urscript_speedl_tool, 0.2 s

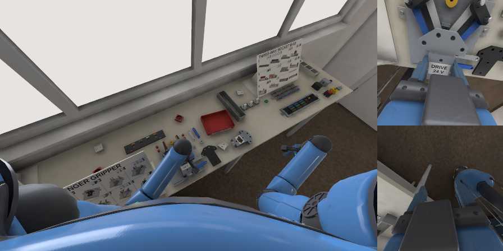R 522 791 251, 0 100 0, -7 0 -100, 72. L -24 809 247, 0 100 0, 88 0 47, 56. Base. Camera 886, 0 86 51, 100 0 0

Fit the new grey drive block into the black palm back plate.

speedl(in_tool([0.000, 0.000, 0.000, 0.00, 0.00, 0.00]), a=5) # right
rq_move(60) # right
speedl(in_tool([0.003, 0.003, 0.019, 0.00, 0.00, 0.00]), a=5) # left
rq_move(130) # left
set_base([0.000, 0.000, 0.00])
